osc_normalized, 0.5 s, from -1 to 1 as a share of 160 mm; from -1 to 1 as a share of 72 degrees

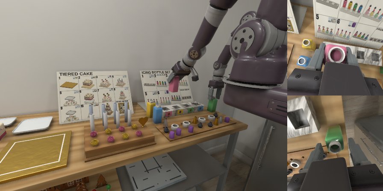R 468 -213 104, -1 0 -100, -1 -100 0, 64. L 493 129 238, 69 1 -72, 2 -100 0, 48. Base. Camera -160 608 376, 87 -39 -29, -40 -92 3

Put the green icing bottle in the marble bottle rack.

[0.000, 0.007, -0.125, 0.000, -0.004, 0.000, 0.44, 0.099, 0.023, -0.123, 0.000, 0.000, 0.000, 0.19, 0.000, 0.000, 0.000]
